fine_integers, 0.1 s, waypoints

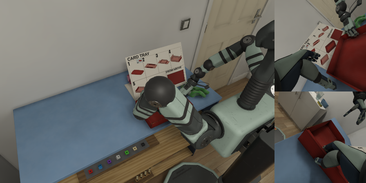R 409 -54 22, 0 0 -100, -5 100 0, 2, tips 13 34 103, 17 49 105, 4 49 105, -10 48 102. L 404 238 162, 28 -19 -94, -77 54 -34, 81, tips 13 11 103, 18 -89 104, 3 -90 105, -11 -90 102. Base. Camera -156 608 911, 62 -34 -71, -48 -88 0
40875,-5359,2171,775,-31406,-63,229,1254,3401,10345,1732,4902,10470,379,4879,10485,-1046,4806,10181,40361,23834,16166,-13654,26077,-4605,8060,1318,1092,10299,1774,-8909,10423,327,-8989,10502,-1059,-8988,10235,0,0,0

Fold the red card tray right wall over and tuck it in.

40867,-5401,2091,700,-31400,-68,472,1264,3220,10366,1719,4964,10476,383,4959,10475,-1047,5016,10183,40287,23869,16228,-13542,26149,-4530,8060,1307,1068,10311,1777,-8902,10454,318,-9028,10540,-1054,-9044,10255,-10,-53,1
